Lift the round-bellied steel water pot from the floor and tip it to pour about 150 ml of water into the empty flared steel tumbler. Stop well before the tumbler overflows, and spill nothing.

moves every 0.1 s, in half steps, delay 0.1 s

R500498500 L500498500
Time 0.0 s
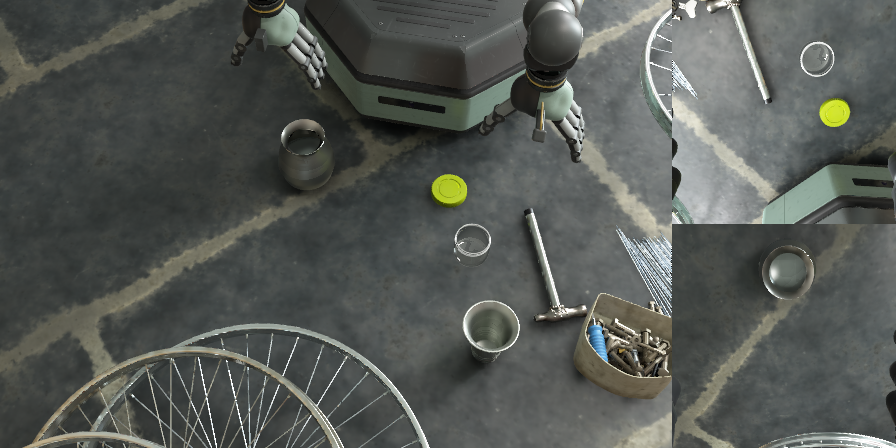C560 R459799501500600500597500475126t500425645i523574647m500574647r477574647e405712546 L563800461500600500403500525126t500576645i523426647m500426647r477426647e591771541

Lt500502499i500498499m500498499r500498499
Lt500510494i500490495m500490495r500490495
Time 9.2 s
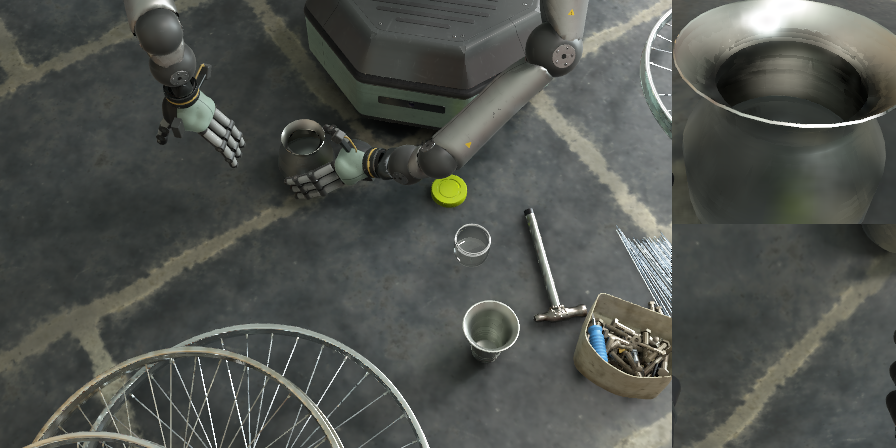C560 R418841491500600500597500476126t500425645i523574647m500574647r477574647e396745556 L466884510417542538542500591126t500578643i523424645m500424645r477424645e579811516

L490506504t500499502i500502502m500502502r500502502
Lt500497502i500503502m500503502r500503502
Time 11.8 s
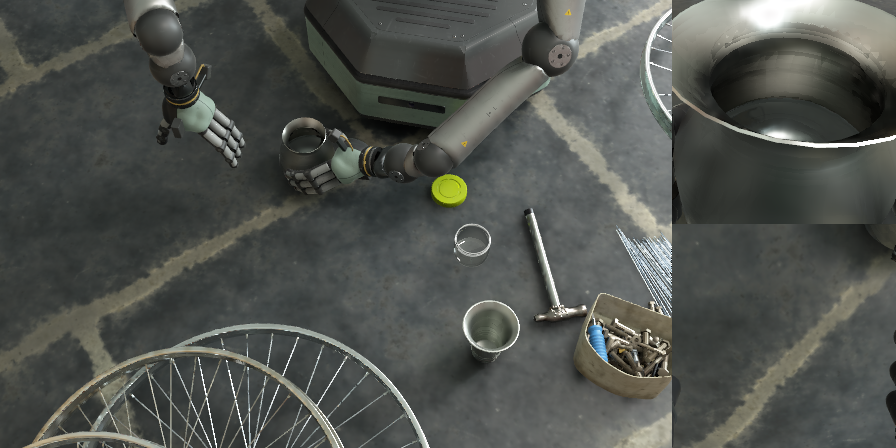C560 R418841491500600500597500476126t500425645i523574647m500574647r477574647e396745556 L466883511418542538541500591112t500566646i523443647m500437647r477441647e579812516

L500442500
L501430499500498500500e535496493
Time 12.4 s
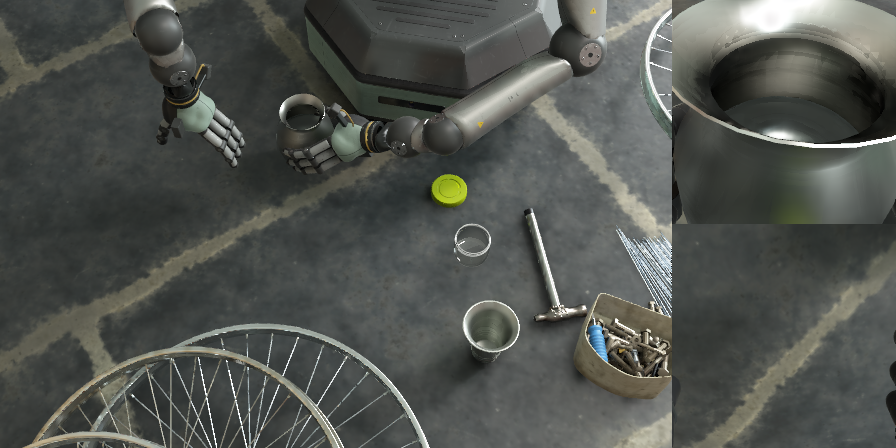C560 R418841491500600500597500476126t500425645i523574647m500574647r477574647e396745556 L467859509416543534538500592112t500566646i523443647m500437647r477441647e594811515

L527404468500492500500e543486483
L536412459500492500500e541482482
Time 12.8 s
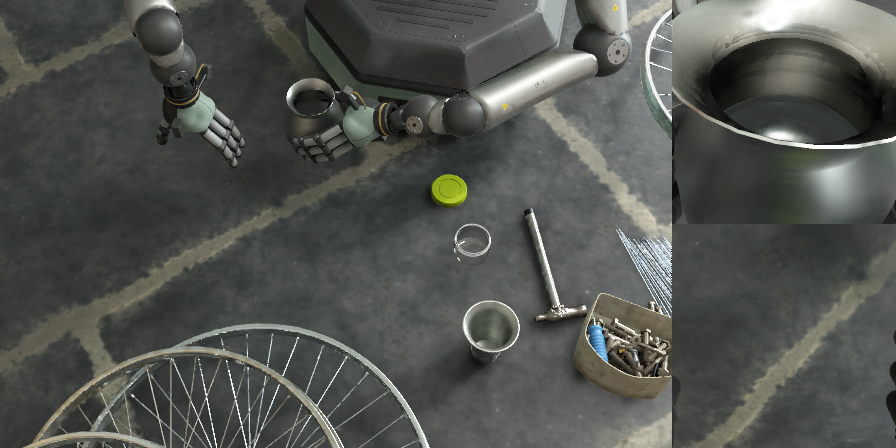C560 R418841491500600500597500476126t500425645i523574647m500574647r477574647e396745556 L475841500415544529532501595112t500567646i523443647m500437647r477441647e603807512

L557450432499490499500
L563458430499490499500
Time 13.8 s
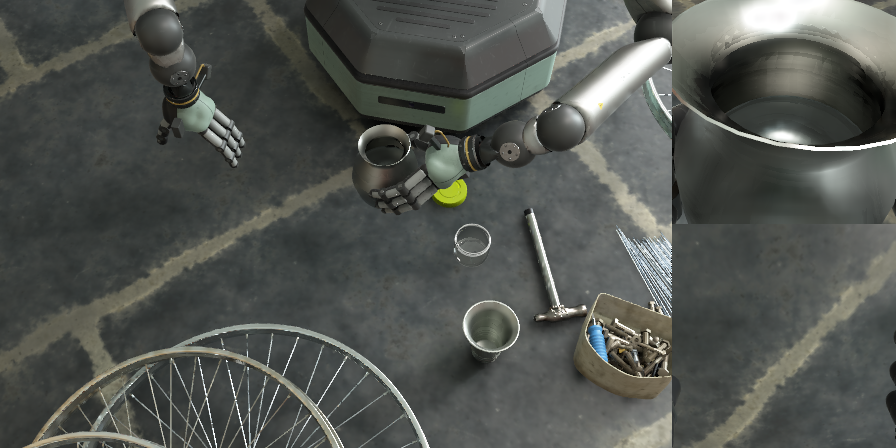C560 R418841491500600500597500476126t500425645i523574647m500574647r477574647e396745556 L507830463412547510513504599112t500567646i523443647m500437647r477441647e624795507

L568502424494488494500
L567504423493488496500
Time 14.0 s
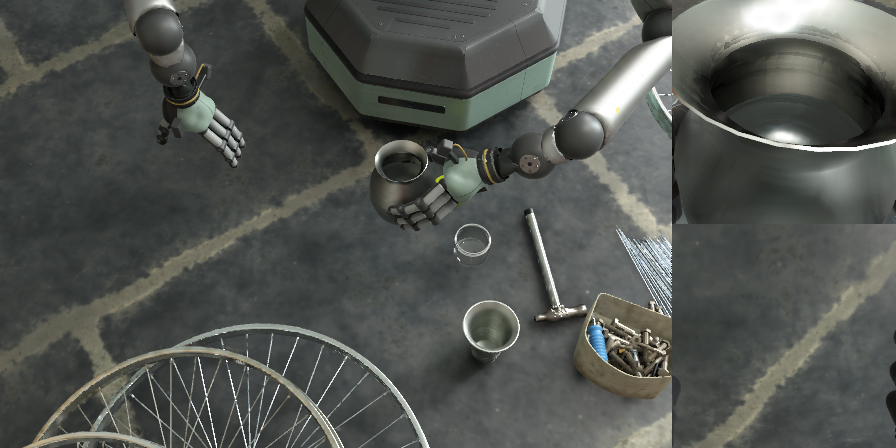C560 R418841491500600500597500476126t500425645i523574647m500574647r477574647e396745556 L514830454413548506509505599112t500567646i523443647m500437647r477441647e626793506

L566506424492488494500
L565504427490488493500
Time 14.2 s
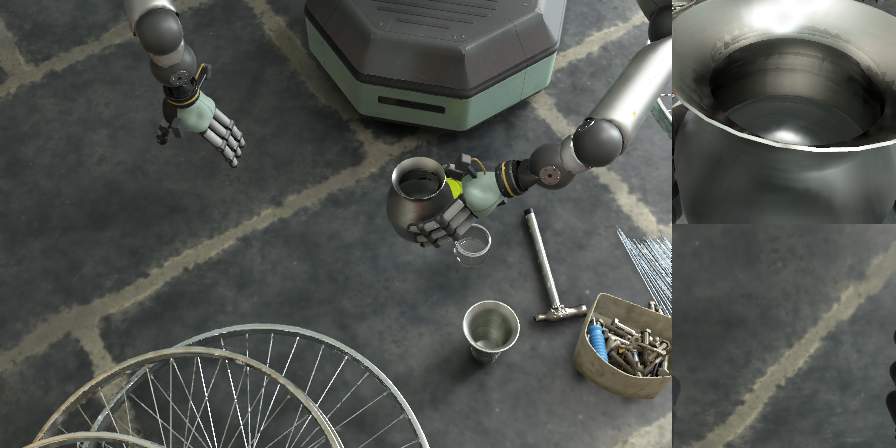C560 R418841491500600500597500476126t500425645i523574647m500574647r477574647e396745556 L523832444414550499504509600112t500567646i523443647m500437647r477441647e629789505

L564506425490488493500
L566508424490488493500
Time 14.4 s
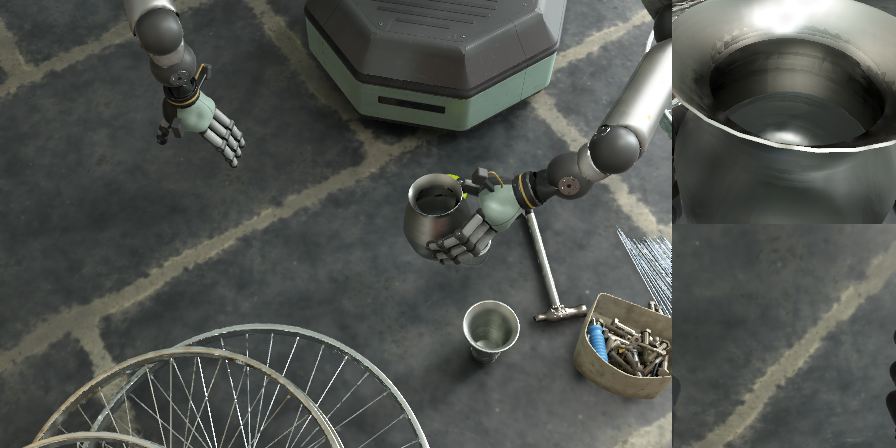C560 R418841491500600500597500476126t500425645i523574647m500574647r477574647e396745556 L529832438415552495501511599112t500567646i523443647m500437647r477441647e630788505

L564510425489488491500e504476484
L561512428486488491500e503478486
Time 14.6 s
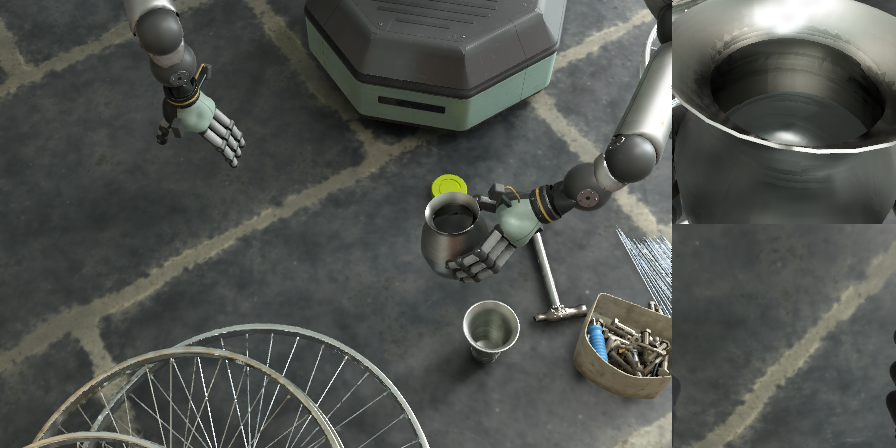C560 R418841491500600500597500476126t500425645i523574647m500574647r477574647e396745556 L536834429417554490497515599112t500567646i523443647m500437647r477441647e630786503

L561512431486488491500e499482487
L563514430486488491500e496484487
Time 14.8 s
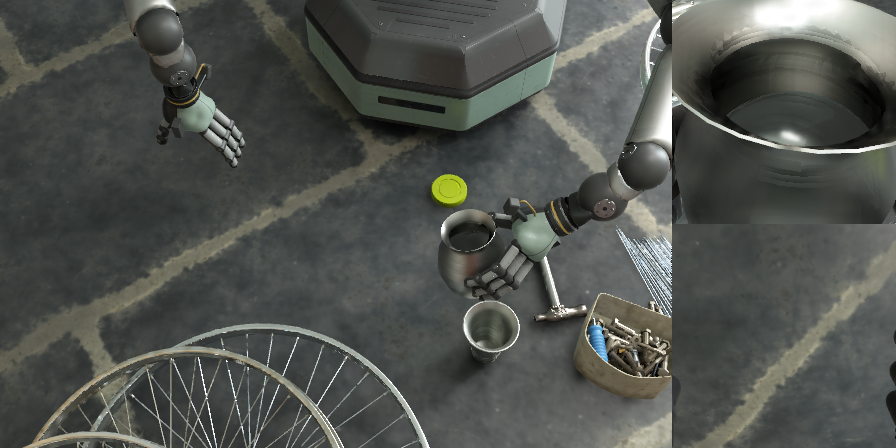C560 R418841491500600500597500476126t500425645i523574647m500574647r477574647e396745556 L542836422419556483494520598112t500567646i523443647m500437647r477441647e631783502

L564516428485488490500e493486484
L563518430485488490500e489488483
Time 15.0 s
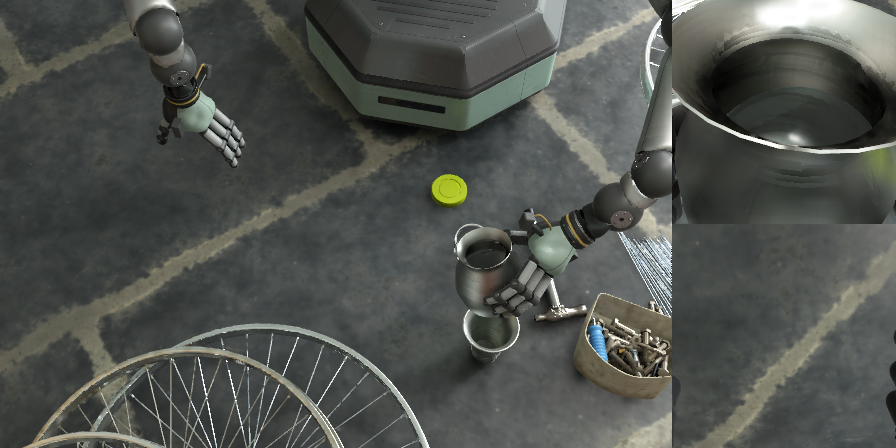C560 R418841491500600500597500476126t500425645i523574647m500574647r477574647e396744556 L549838414421558477490525596112t500567645i523443647m500437647r477441647e630782501

L561518431485488490500
L558518434485488490500t500470502i500514501m500512502
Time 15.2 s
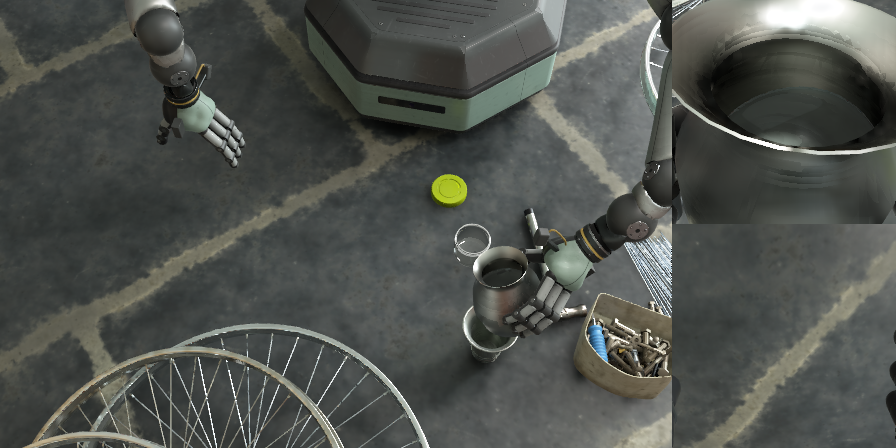C560 R418841491500600500597500476126t500425645i523574647m500574647r477574647e396745556 L556841406425559471487531594112t500567645i523443647m500437647r477441647e629780499

L551516441485490490500
L547512448486492491500
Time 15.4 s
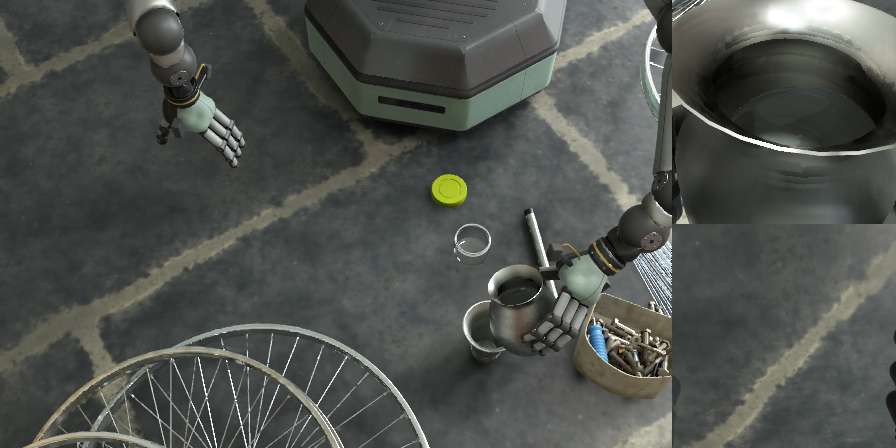C560 R418841491500600500597500476126t500425645i523574647m500574647r477574647e396745556 L562843399428560464485537592112t500567645i523443647m500437647r477441647e627779497

L537508458487494493500
L530508468490494496500
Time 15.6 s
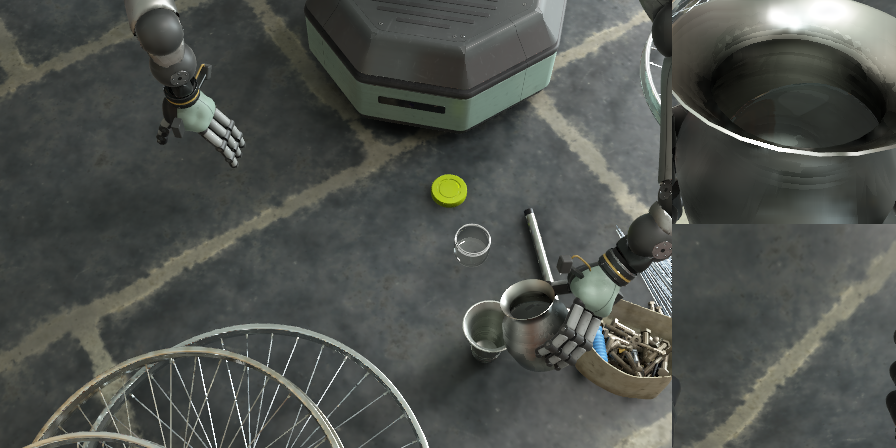C560 R418841491500600500597500476126t500425645i523574647m500574647r477574647e396745556 L567845393431560460484541590112t500567645i523443647m500437647r477441647e625778495

L521506479493494496500
L514502486
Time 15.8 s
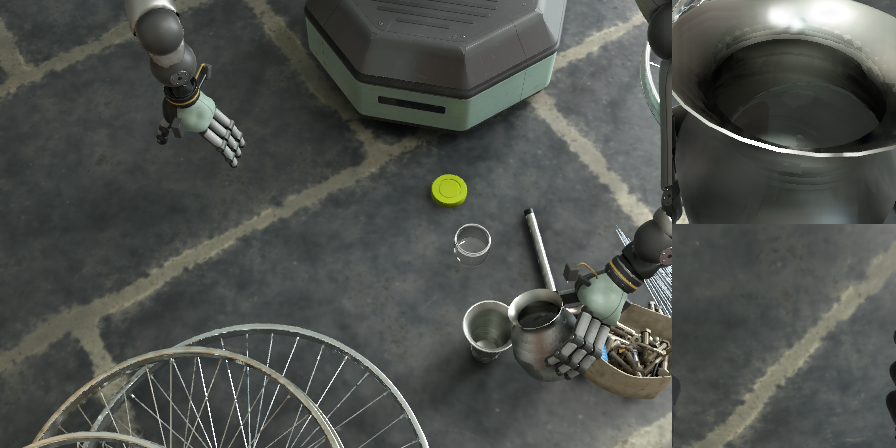C560 R418841491500600500597500476126t500425645i523574647m500574647r477574647e396745556 L570847390433560457483545588112t500567645i523443647m500437647r477441647e623777493

hold
hold
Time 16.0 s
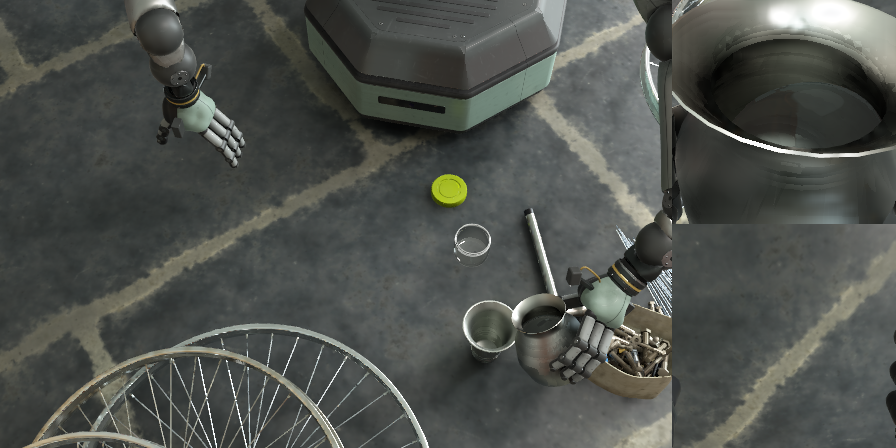C560 R418841491500600500597500476126t500425645i523574647m500574647r477574647e396745556 L571847389433560455482546587112t500567645i523443647m500437647r477441647e622777493

L501494501499500499500
hold
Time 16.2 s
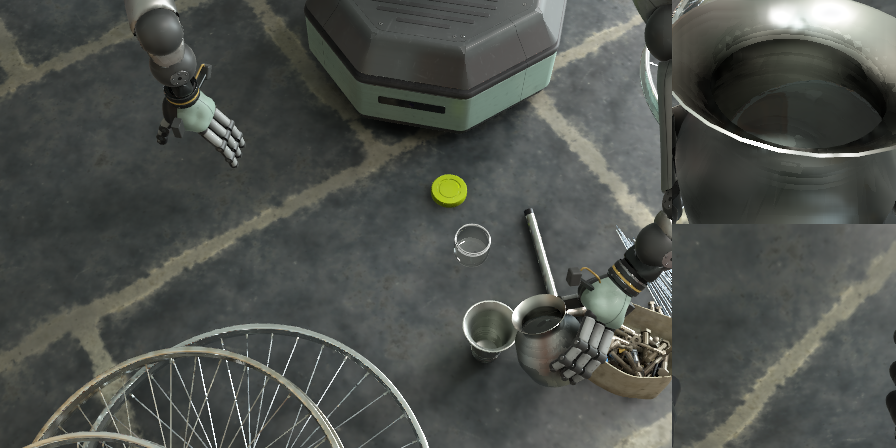C560 R418841491500600500597500476126t500425645i523574647m500574647r477574647e396745556 L571847389434560455482546587112t500567645i523443647m500437647r477441647e621777493

hold
L500494497499500499500
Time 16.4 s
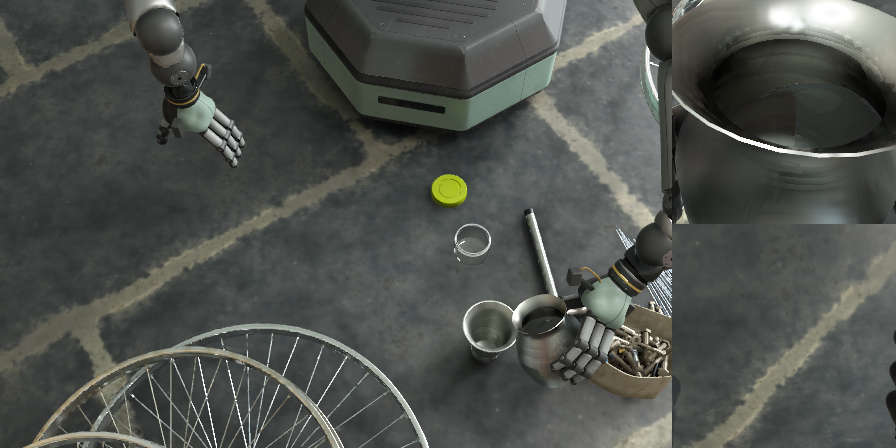C560 R418841491500600500597500476126t500425645i523574647m500574647r477574647e396745556 L571847389434560455483546587112t500567645i523443647m500437647r477441647e621777493

L499494493494500494500
L499496496492498489500
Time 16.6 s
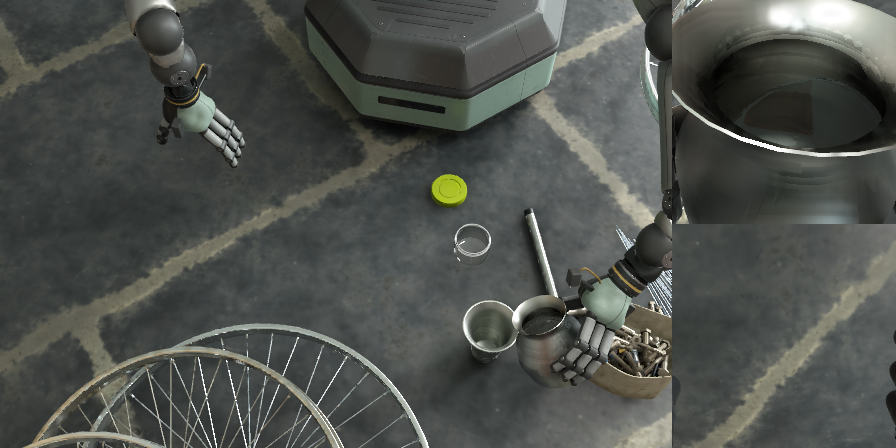C560 R418841491500600500597500476126t500425645i523574647m500574647r477574647e396745556 L571847388434560455483547587112t500567645i523443647m500437647r477441647e621777493

L501504501489498486500
L501514501483500483500
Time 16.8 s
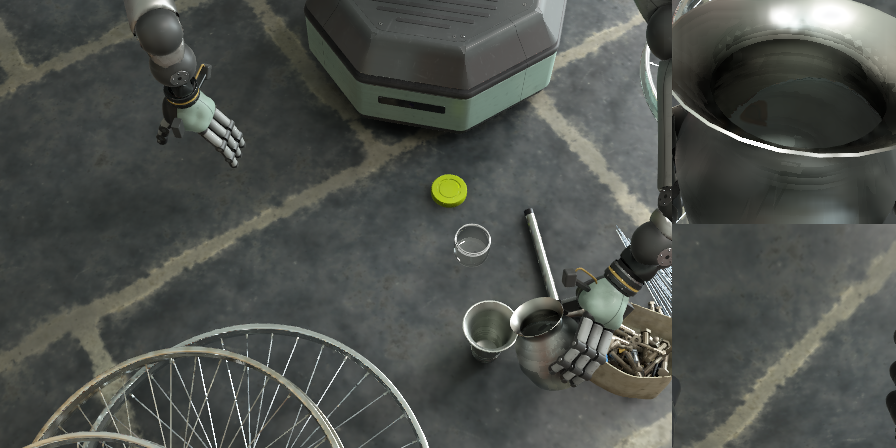C560 R418841491500600500597500476126t500425645i523574647m500574647r477574647e396745556 L571848388438562452485551585112t500567645i523443647m500437647r477441647e622778493

L497524500479500479500
L497532503478498477500
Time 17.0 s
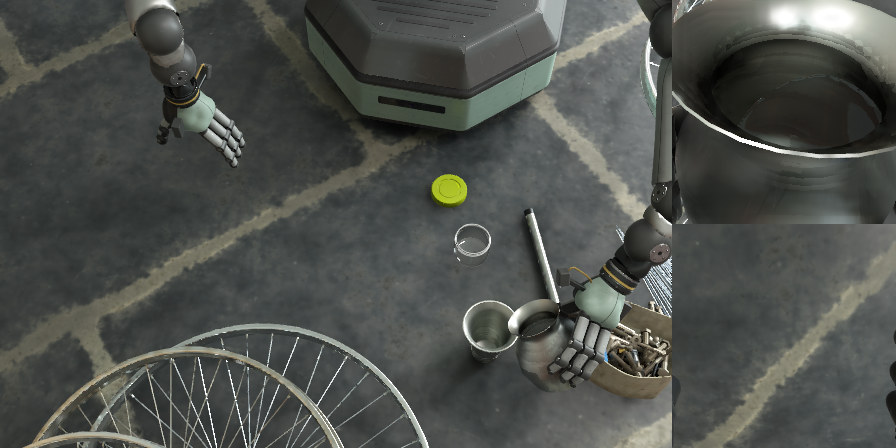C560 R418841491500600500597500476126t500425645i523574647m500574647r477574647e396745556 L571850387442563448489557581112t500567645i523443647m500437647r477441647e624780496

L497532506478498477500t500469501i500516500m500516501r500517501
L497524506476500476500
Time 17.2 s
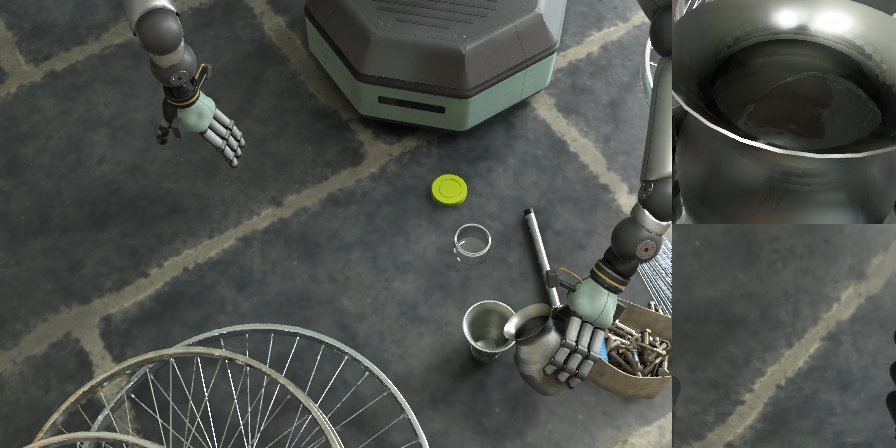C560 R418841491500600500597500476126t500425645i523574647m500574647r477574647e396745556 L571854388448563442494564576112t500567645i523443647m500437647r477441647e625783498

L497508506478500477500
L499496504480500480500t500467502i500516501m500515502r500517501
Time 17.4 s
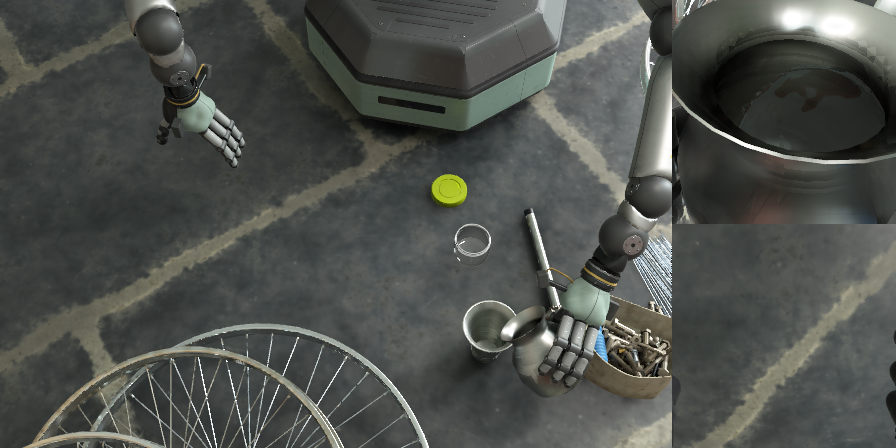C560 R418841491500600500597500476126t500425645i523574647m500574647r477574647e396745556 L571857388454563437501571570111t500568644i523445647m500439647r477442647e627785501

L499488504480500483500
L499484504483500486500e513500507
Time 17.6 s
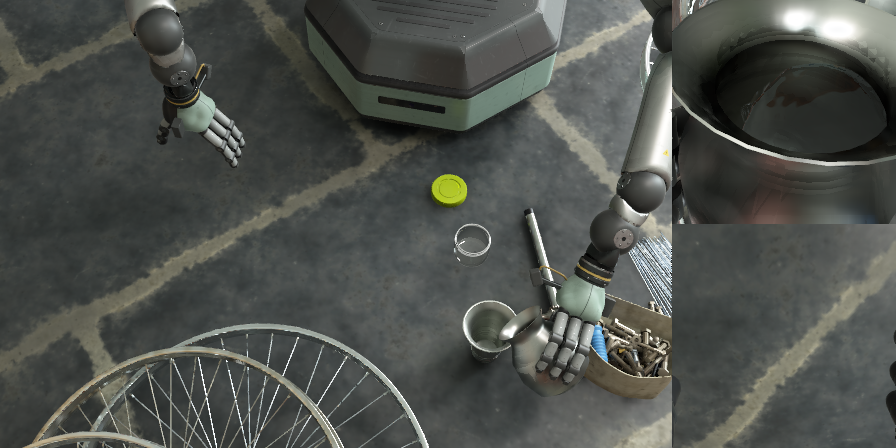C560 R418841491500600500597500476126t500425645i523574647m500574647r477574647e396745556 L570857388458561433506576565111t500568644i523445647m500439647r477443647e628786502

L500486503487500487500e508498503
L497486500490500490500e503500500
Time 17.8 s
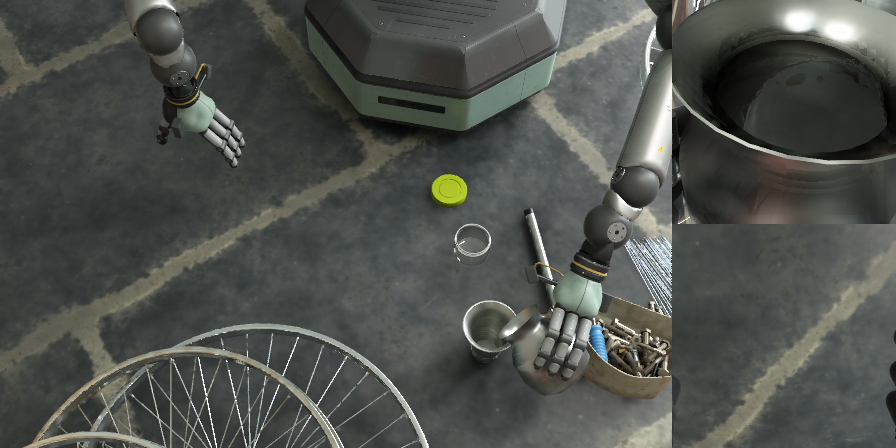C560 R418841491500600500597500476126t500425645i523574647m500574647r477574647e396745556 L571856388462559429510579561111t500568644i523446647m500439647r477443647e630787504

L497492503493500493500e501502501
L500492503494500497500e500502500
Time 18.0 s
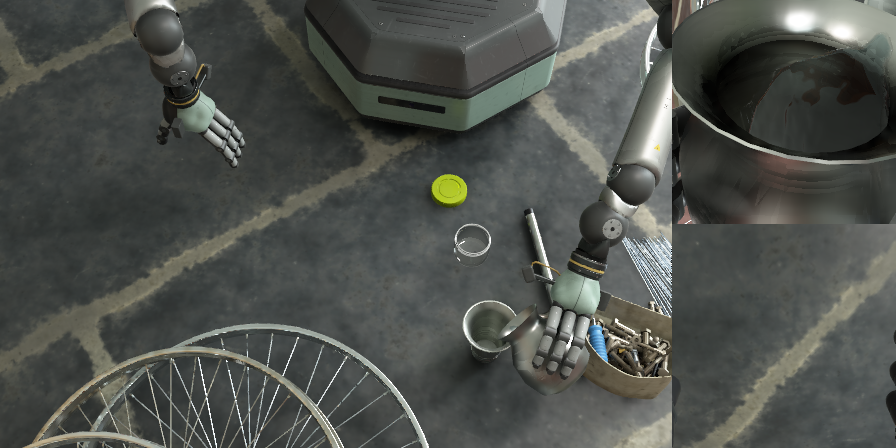C560 R418841491500600500597500476126t500425645i523574647m500574647r477574647e396745556 L570855388464558428513580558111t500568644i523446647m500439647r477443647e630786504

L500492503496500499500e500502500
L499492501497500497500e499502499
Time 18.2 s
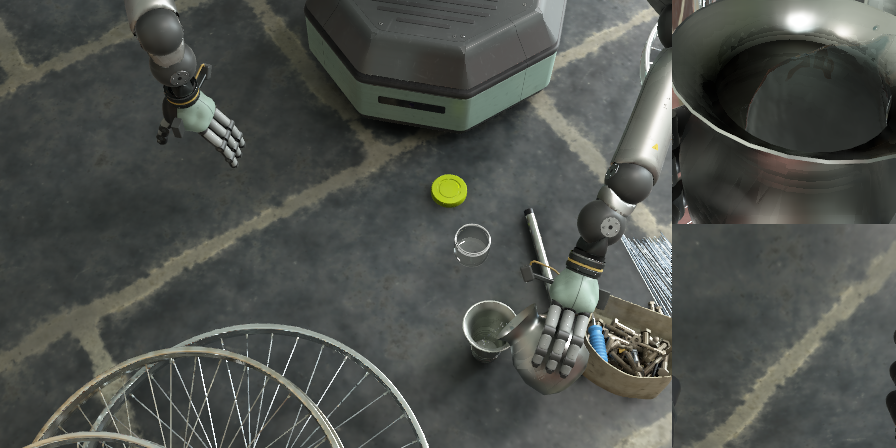C560 R418841491500600500597500476126t500425645i523574647m500574647r477574647e396745556 L570855388464558426514581557111t500569644i523446647m500439647r477443647e631787504

L499492501497500497500e497502497
L500492500497500497500e499500499
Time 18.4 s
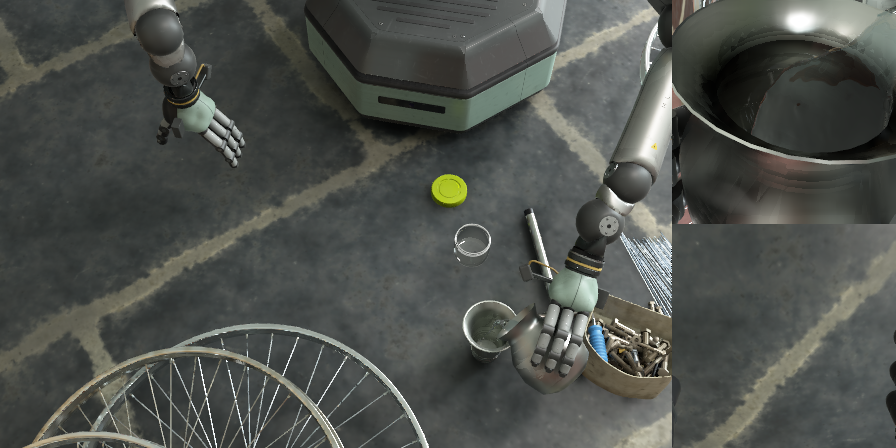C560 R418841491500600500597500476126t500425645i523574647m500574647r477574647e396745556 L570855389465557426515581556111t500569644i523446647m500439647r477443647e631787505

L501492501497500497500e499500499
L501492501497500497500e500502500
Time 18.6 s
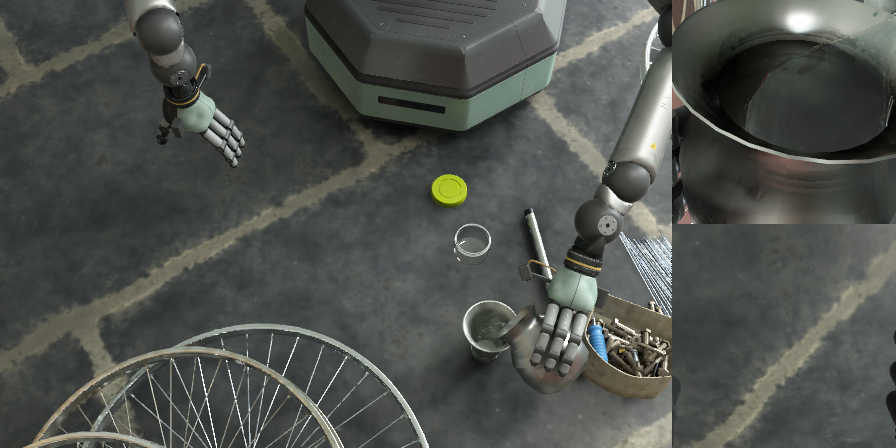C560 R418841491500600500597500476126t500425645i523574647m500574647r477574647e396745556 L570854389466557425516582555111t500569644i523446647m500439647r477443647e631787505

L500490503497500497500e500502500
L499492501497500497500
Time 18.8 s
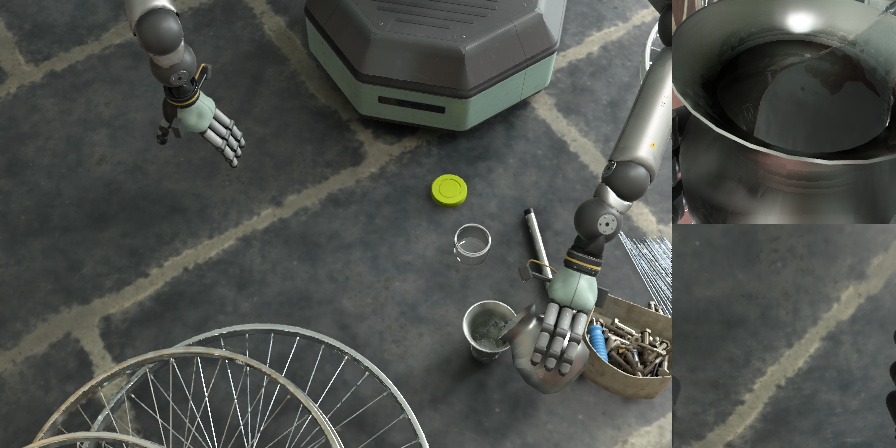C560 R418841491500600500597500476126t500425645i523574647m500574647r477574647e396745556 L570854389466557425517582555111t500569644i523446647m500439647r477443647e631787505

L500490500496500499500
L500492503496500499500
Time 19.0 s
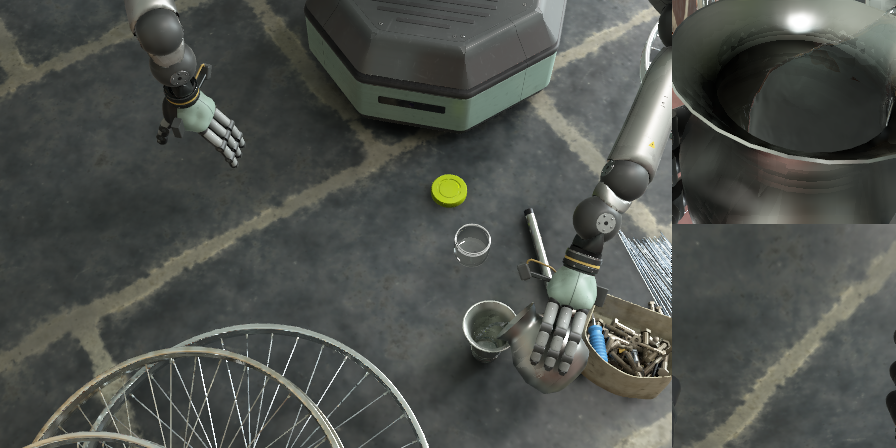C560 R418841491500600500597500476126t500425645i523574647m500574647r477574647e396745556 L570854389467556424518583554111t500569644i523446647m500439647r477443647e631787505

L500492503497500497500
L499492501497500497500
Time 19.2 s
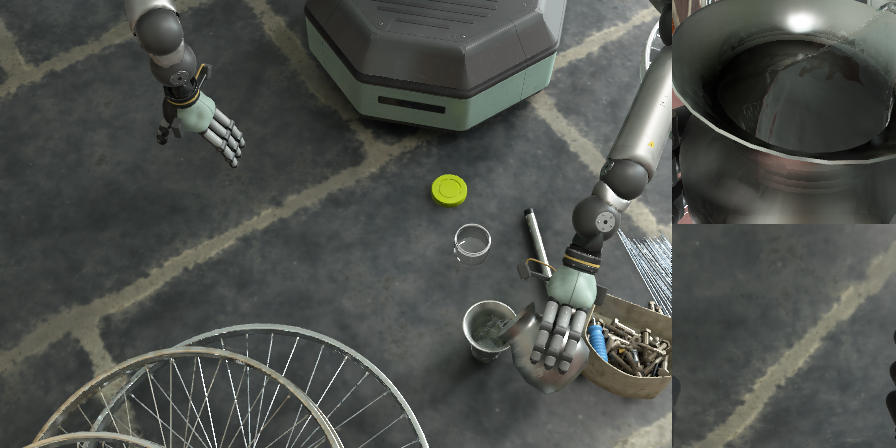C560 R418841491500600500597500476126t500425645i523574647m500574647r477574647e396745556 L570853389467555423518583552111t500569644i523446647m500439647r477443647e631787505

L499492501497500497500
L499494501497500497500
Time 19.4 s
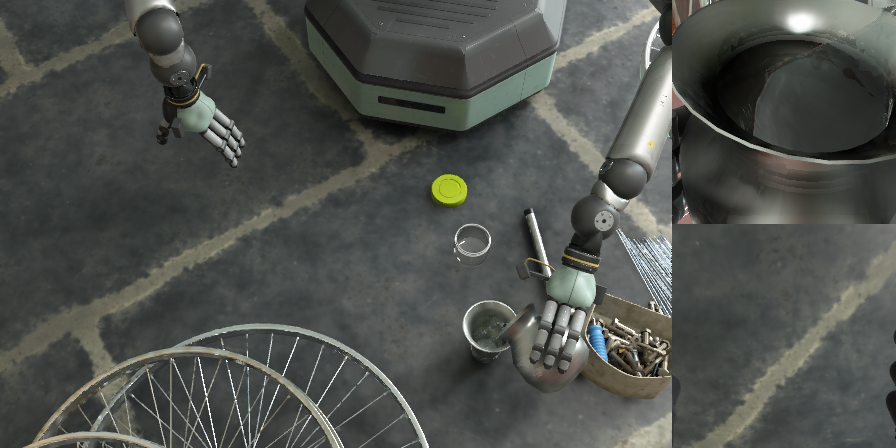C560 R418841491500600500597500476126t500425645i523574647m500574647r477574647e396745556 L570853389468555423519583552111t500569644i523446647m500439647r477443647e632787505

L501492501497500497500
L500492503497500497500
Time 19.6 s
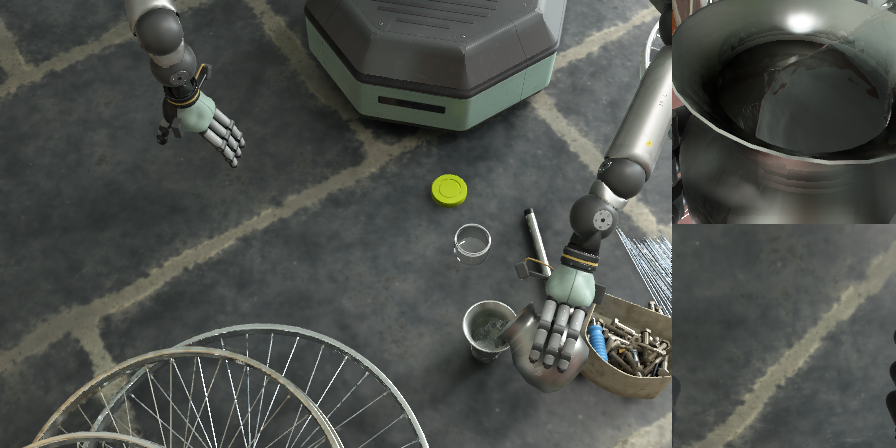C560 R418841491500600500597500476126t500425645i523574647m500574647r477574647e396745556 L570853389468555422520584551111t500569644i523446647m500439647r477443647e632787505

L500492503497500497500
L499494501497500497500
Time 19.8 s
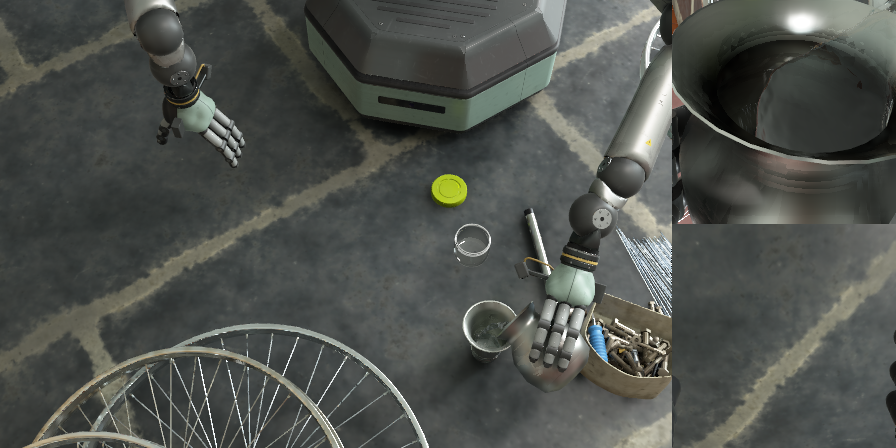C560 R418841491500600500597500476126t500425645i523574647m500574647r477574647e396745556 L570852389469554422521584550111t500569644i523446647m500439647r477443647e632787506

L499492501497500497500
L497492503497500497500
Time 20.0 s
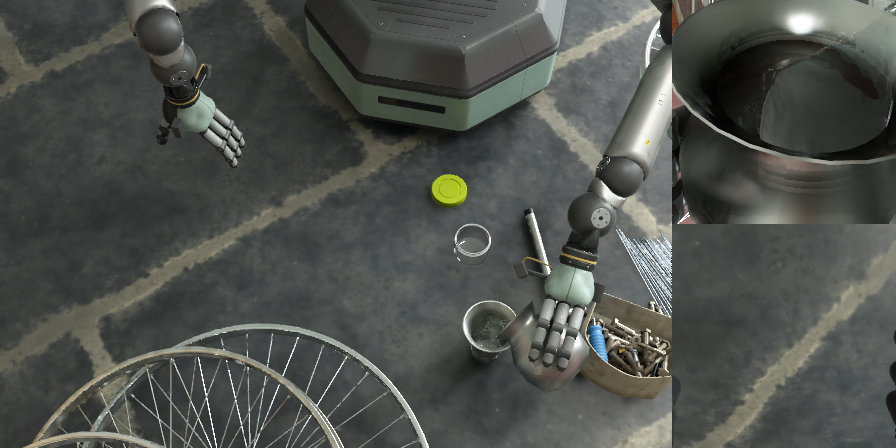C560 R418841491500600500597500476126t500425645i523574647m500574647r477574647e396745556 L570852389470554421522584549111t500569644i523446647m500439647r477443647e632787506

L500492503497500497500
L501494501497500497500
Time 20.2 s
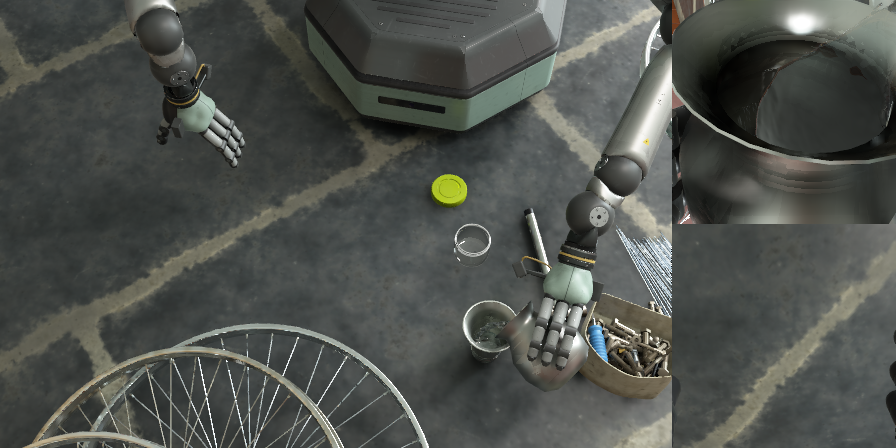C560 R418841491500600500597500476126t500425645i523574647m500574647r477574647e396745556 L569852389471553421523584548111t500569644i523446647m500439647r477443647e632787506

L499492501496500499500
L497492503496500499500
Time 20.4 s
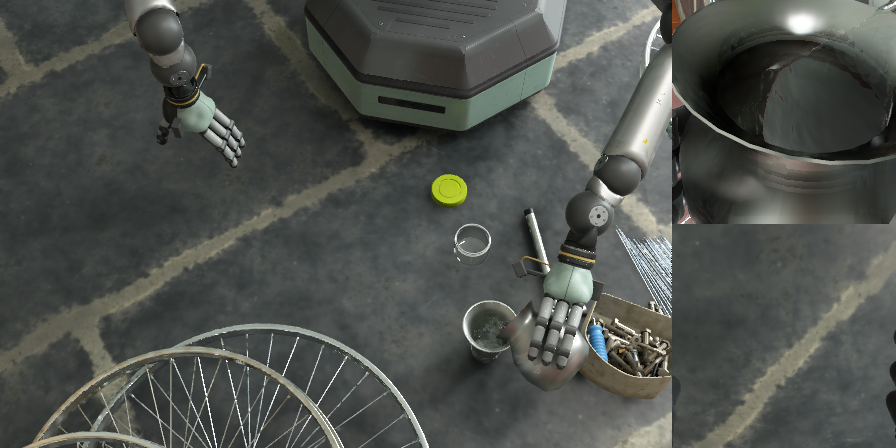C560 R418841491500600500597500476126t500425645i523574647m500574647r477574647e396745556 L570851389471553420524585548111t500569644i523446647m500439647r477443647e632787506

L499492501497500497500
L501492501497500497500
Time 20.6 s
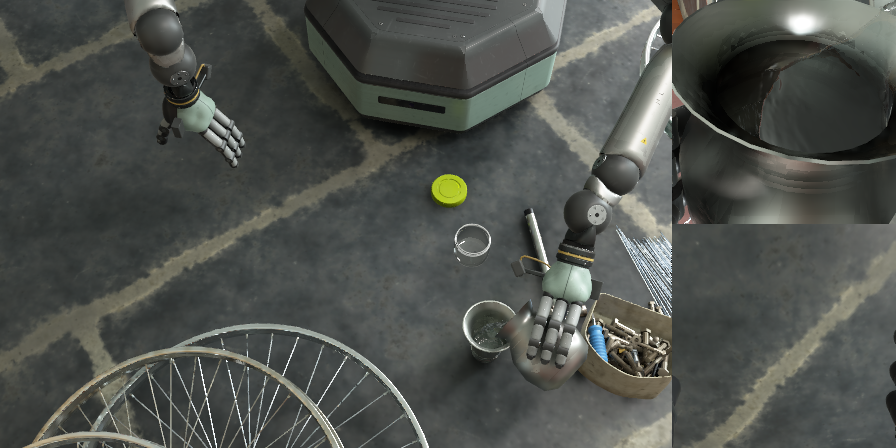C560 R418841491500600500597500476126t500425645i523574647m500574647r477574647e396745556 L569851389471552420524585546111t500568644i523446647m500439647r477443647e632787506

L501492501497500497500
L500494503497500497500
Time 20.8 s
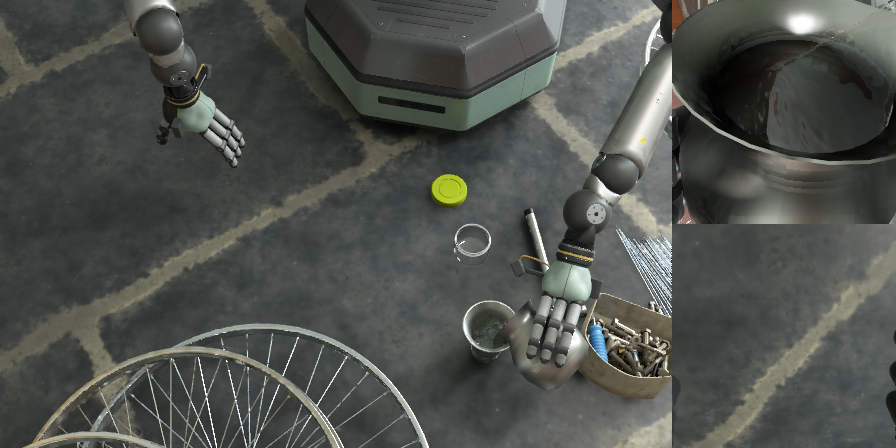C560 R418841491500600500597500476126t500425645i523574647m500574647r477574647e396745556 L569851389472552419525585546111t500568644i523446647m500439647r477443647e632787506

L499492501497500497500
L499492501497500497500
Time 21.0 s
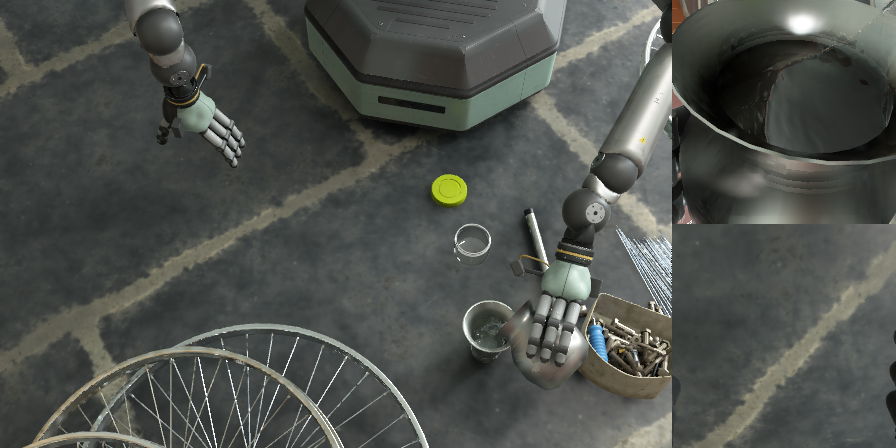C560 R418841491500600500597500476126t500425645i523574647m500574647r477574647e396745556 L569850389473551419527585545111t500568644i523446647m500439647r477443647e632787506

L499490501497500497500
L500492503497500497500
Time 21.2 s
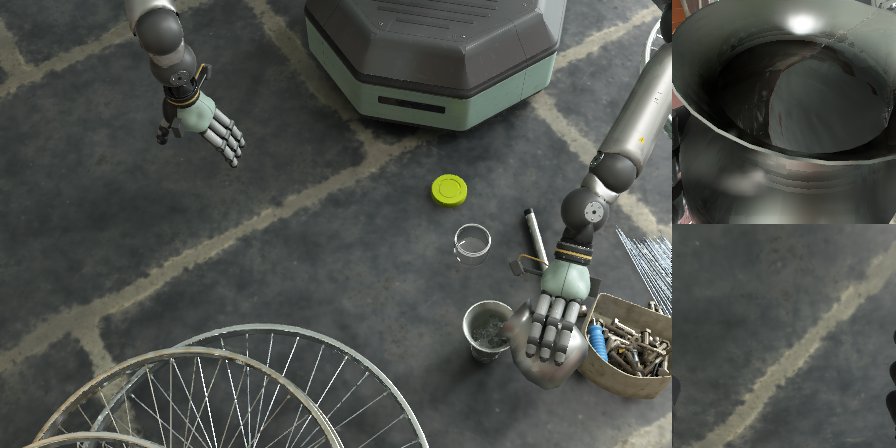C560 R418841491500600500597500476126t500425645i523574647m500574647r477574647e396745556 L569850389473551418528586544111t500568644i523446647m500439647r477443647e632787506

L500494503496500499500
hold
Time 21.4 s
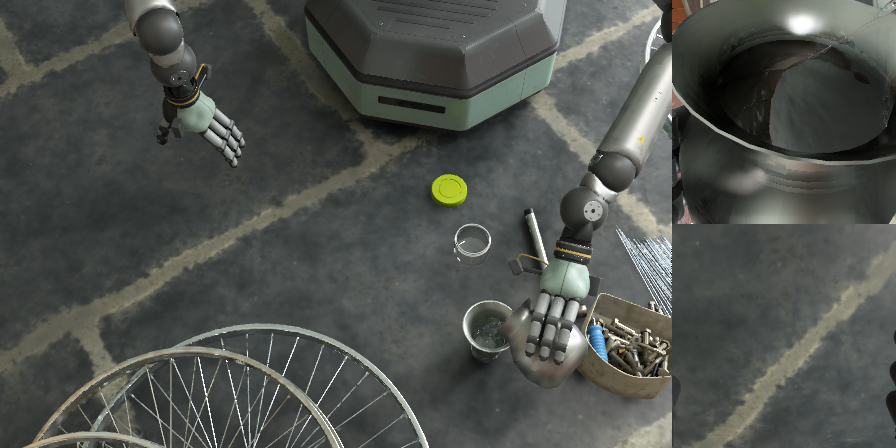C560 R418841491500600500597500476126t500425645i523574647m500574647r477574647e396745556 L569850389474550418528586543111t500568644i523446647m500439647r477443647e633787506

L500498500501500501500
L501502499506500506500
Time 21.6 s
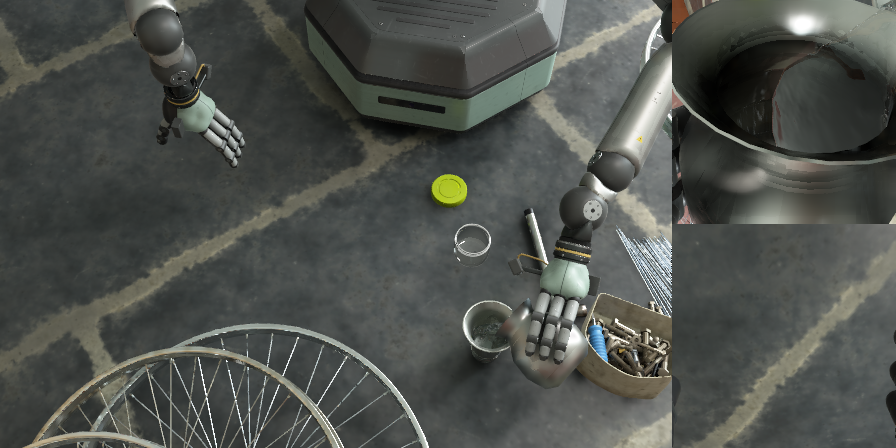C560 R418841491500600500597500476126t500425645i523574647m500574647r477574647e396745556 L569850390474550417528586543111t500568644i523446647m500439647r477443647e633788507

L503504497510500510500
L503510497515500516500
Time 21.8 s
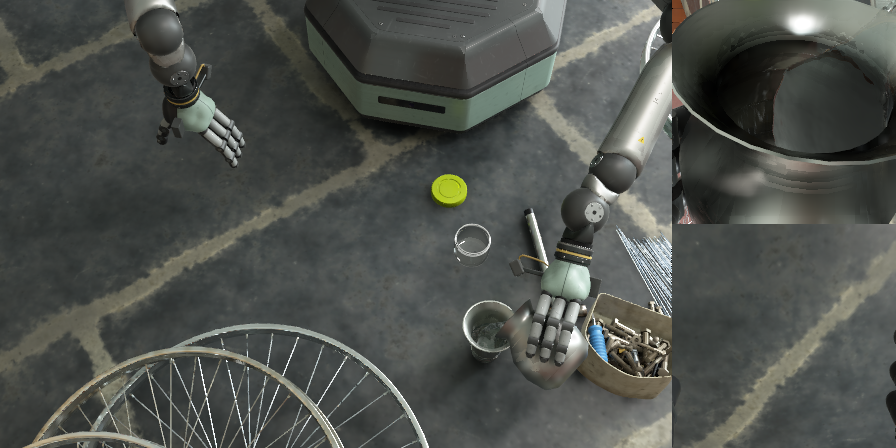C560 R418841491500600500597500476126t500425645i523574647m500574647r477574647e396745556 L569851389472551419526586545111t500568644i523446647m500439647r477443647e632788506

L507512496520500520500
L506516497521500521500
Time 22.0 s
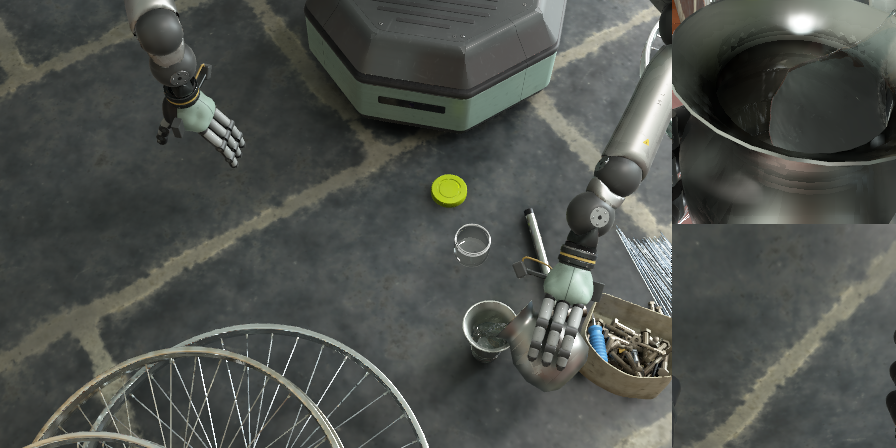C560 R418841491500600500597500476126t500425645i523574647m500574647r477574647e396745556 L570853389468555423519583552111t500568644i523446647m500439647r477443647e631787506

L506514494522500523500e486492483
L503510497524500524500
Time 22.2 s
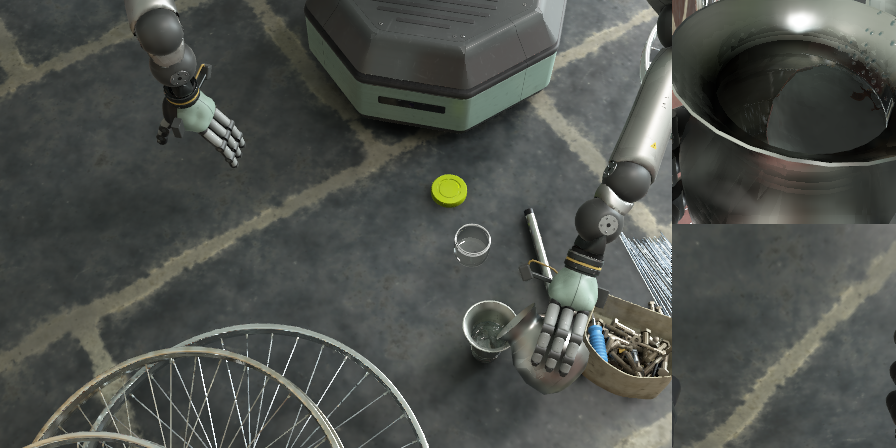C560 R418841491500600500597500476126t500425645i523574647m500574647r477574647e396745556 L570855388464558427513581557111t500568644i523446647m500439647r477443647e631787505

L504502496522500523500
L504490499522500523500
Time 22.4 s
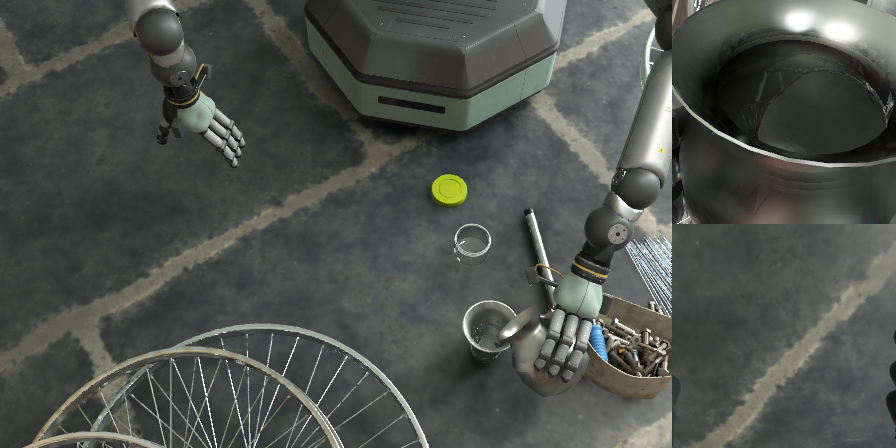C560 R418841491500600500597500476126t500425645i523574647m500574647r477574647e396745556 L570856388459560432506577564111t500568644i523446647m500439647r477443647e629786503

L506476497522500523500
L507466496524500524500
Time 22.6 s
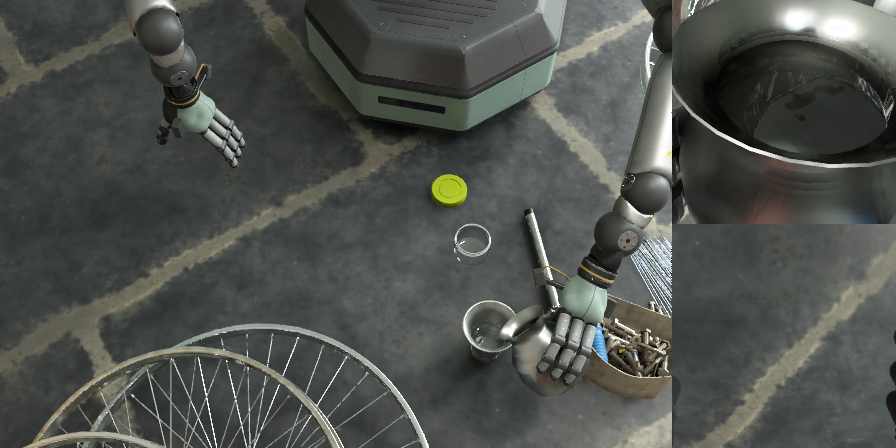C560 R418841491500600500597500476126t500425645i523574647m500574647r477574647e396745556 L571854388452562438498570572111t500568644i523446647m500439647r477443647e628784501

L506464497525500523500
L504464499524500521500
